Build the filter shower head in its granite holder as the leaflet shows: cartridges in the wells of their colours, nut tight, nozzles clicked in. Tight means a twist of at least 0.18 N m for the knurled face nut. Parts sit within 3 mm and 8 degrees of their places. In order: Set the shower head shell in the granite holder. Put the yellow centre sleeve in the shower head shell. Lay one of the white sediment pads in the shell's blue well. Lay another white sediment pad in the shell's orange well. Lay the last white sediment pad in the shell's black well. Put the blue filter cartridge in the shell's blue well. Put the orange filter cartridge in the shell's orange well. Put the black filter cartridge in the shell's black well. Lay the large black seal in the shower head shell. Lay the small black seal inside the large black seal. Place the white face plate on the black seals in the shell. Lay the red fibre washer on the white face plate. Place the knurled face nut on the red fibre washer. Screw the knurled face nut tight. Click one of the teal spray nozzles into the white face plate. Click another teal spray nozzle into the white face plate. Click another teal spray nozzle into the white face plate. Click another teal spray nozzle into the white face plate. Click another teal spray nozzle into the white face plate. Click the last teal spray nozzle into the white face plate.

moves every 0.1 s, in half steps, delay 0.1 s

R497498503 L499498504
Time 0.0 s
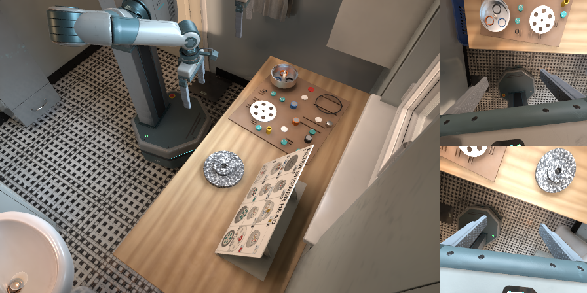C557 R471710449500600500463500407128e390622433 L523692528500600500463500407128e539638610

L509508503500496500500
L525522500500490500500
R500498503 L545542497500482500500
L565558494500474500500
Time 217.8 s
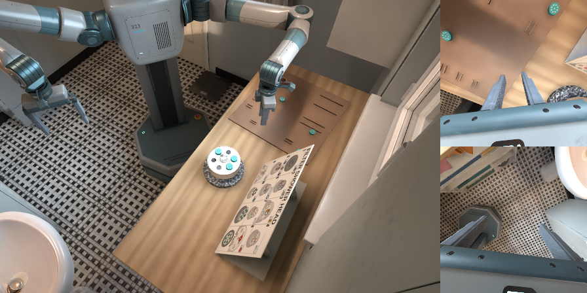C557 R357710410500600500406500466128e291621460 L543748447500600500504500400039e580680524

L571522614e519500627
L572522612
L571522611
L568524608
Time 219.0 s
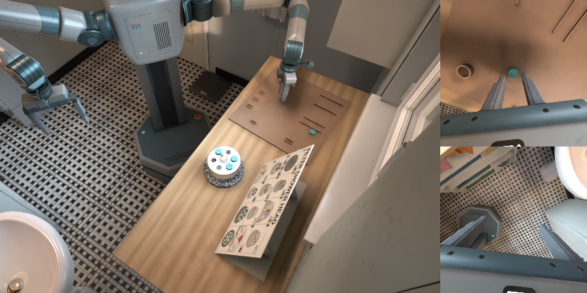C557 R357710410500600500406500466128e291621460 L570760489500600500504500400039e582682573

L500504503
L500514503
L500520503
L500522503
L500518500
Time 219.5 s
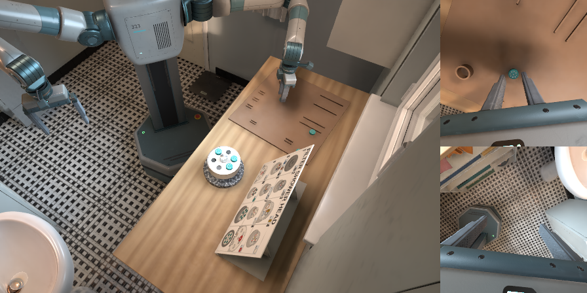C557 R357710410500600500406500466128e291621460 L571762490500600500504500400039e582682573

L499514501
L499508501
L499504501
hold
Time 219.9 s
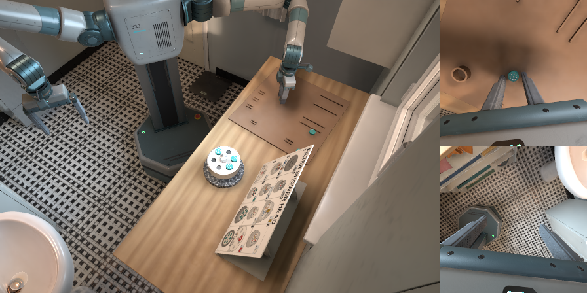C557 R357710410500600500406500466128e291621460 L571765490500600500504500400039e582683573

hold
L499498501500500497475
hold
L499498501500500500500
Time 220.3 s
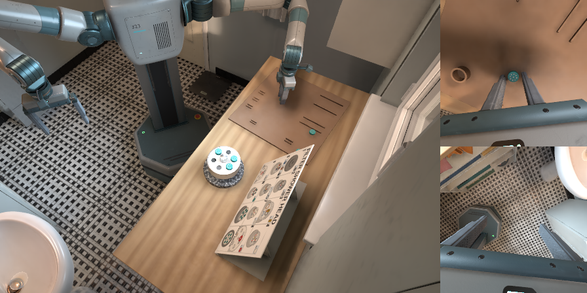C557 R357710410500600500406500466128e291621460 L571766490500600500504500400027e582683573

L499498501
L499496501
L496484499
L493468493
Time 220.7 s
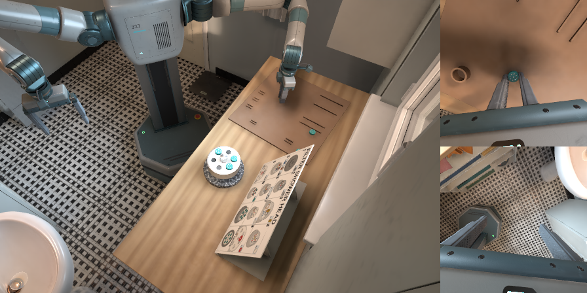C557 R357710410500600500406500466128e291621460 L571766490500600500504500400025e582683572

L486452483
L478446476
L476448473
L478456476
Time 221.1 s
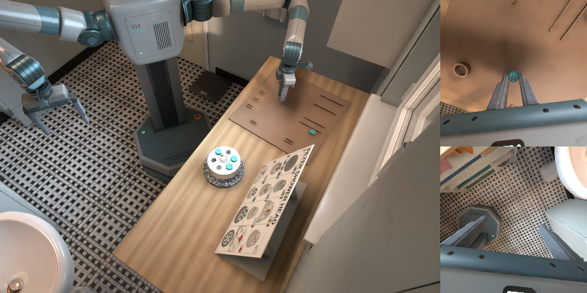C557 R357710410500600500406500466128e291621460 L569759487500600500504500400025e582682570

L487472485
L494486494
hold
hold
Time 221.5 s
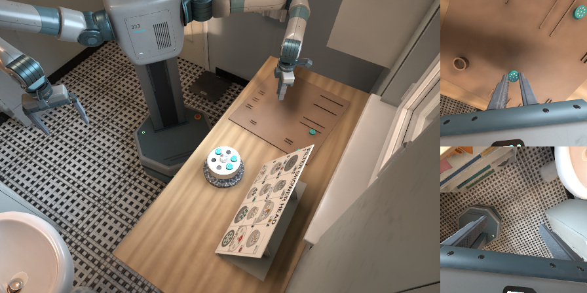C557 R357710410500600500406500466128e291621460 L566753484500600500504500400025e583682567

hold
L484494485
L467488465e507496453
L446482441e508492424
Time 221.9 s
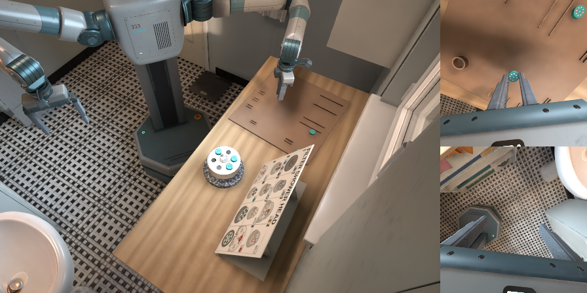C557 R357710410500600500406500466128e291621460 L565753482500600500504500400025e583682566

L430478426
L420476416
L417476410
L415474406
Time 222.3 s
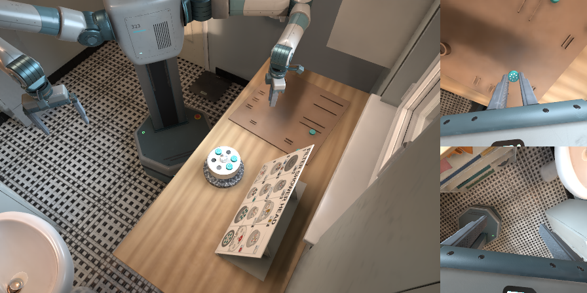C557 R357710410500600500406500466128e291621460 L553749469500600501504501400025e584680550

L414474408
L414474408e473486376
L414474408
L415474409497502500500
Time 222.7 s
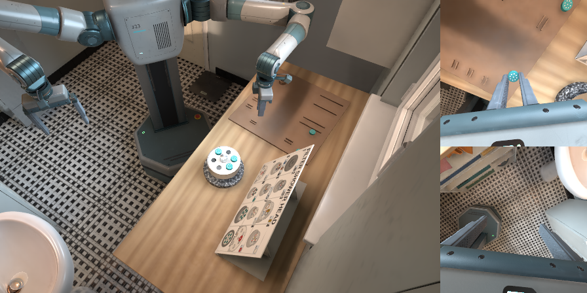C557 R357710410500600500406500466128e291621460 L538745452500600501504501400025e581679528

L414474408
L415474409
L415474409
R500498503 L415474409e435484389
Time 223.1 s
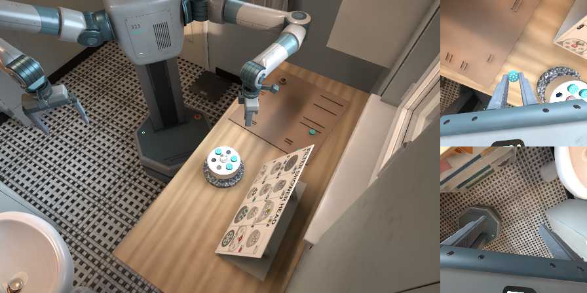C557 R357710410500600500406500466128e291621460 L523741435500600500503500400025e573677507

L415474406500502500500e428482391
L415474406e424480398
L415474409
L415478409
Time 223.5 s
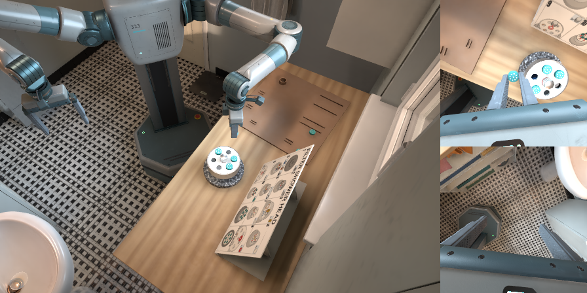C557 R357711410500600500406500466128e291621460 L508736418500600501503501400025e561674487

L417484410
L421502412
L428520422
L450538445
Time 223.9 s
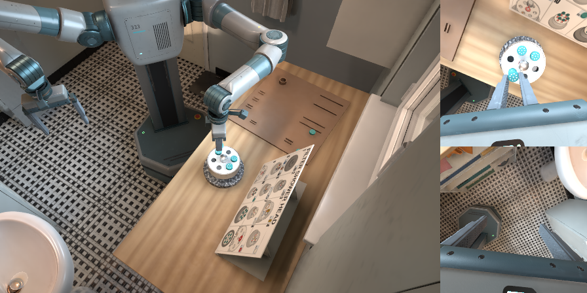C557 R356710410500600500406500466128e291621460 L493735401500600502503502400025e545672471

L471546469
L491538489
L500522497
hold
